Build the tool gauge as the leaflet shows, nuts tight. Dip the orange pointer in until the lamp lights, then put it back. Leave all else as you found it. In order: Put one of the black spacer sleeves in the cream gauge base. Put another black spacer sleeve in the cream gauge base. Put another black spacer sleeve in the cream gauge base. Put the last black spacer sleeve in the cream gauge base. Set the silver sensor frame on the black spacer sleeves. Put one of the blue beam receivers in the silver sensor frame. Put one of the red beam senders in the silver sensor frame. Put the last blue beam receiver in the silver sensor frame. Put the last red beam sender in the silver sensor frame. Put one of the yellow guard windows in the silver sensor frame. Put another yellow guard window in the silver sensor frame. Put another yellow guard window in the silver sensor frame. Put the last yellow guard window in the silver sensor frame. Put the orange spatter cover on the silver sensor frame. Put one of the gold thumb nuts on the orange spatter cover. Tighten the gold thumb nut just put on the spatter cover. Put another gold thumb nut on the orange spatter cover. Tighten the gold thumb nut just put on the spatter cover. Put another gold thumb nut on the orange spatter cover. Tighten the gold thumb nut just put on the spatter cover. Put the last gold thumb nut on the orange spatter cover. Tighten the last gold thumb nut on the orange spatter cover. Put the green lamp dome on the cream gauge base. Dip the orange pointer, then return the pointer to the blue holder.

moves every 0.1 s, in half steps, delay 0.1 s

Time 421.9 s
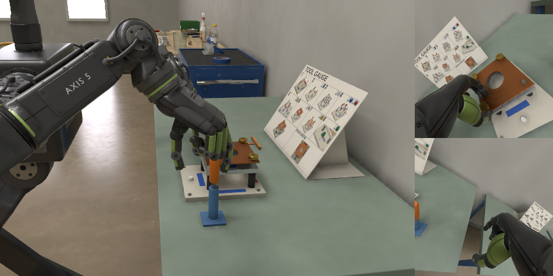C522 R497563389501600500599499489041t515509624i515585626m507544574r490540566l478539560e422547343 L498598494499600501401499485033t515477624i524430625m506429626r490460566l478461559e457555566

Le502496498
hold
hold
hold
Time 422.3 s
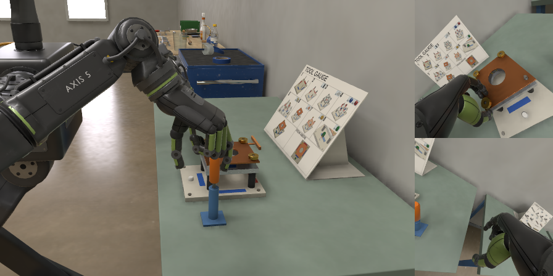C522 R497563389501600500599499489041t515509624i515585626m507544574r490540566l478539560e421547344 L497597495500600501401500485033t515477624i524429625m506429626r490460566l478461559e456554567

hold
L497498505
L497498505
L496498503
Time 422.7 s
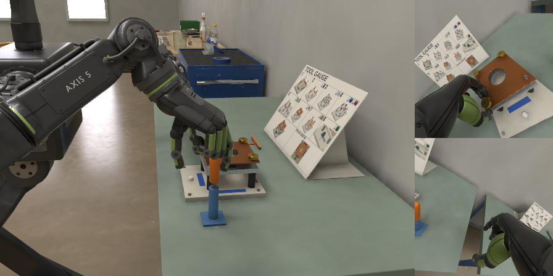C522 R497563390501600500599499489041t515509624i515585626m507544574r490540566l478539560e422547344 L497598495499600501401500485033t515477624i524429625m506429626r490460566l478461559e456554568

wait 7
L498498500
hold
hold
hold
Lt500496500i500504500m500505500
hold
Lt500496500i500504500m500506500
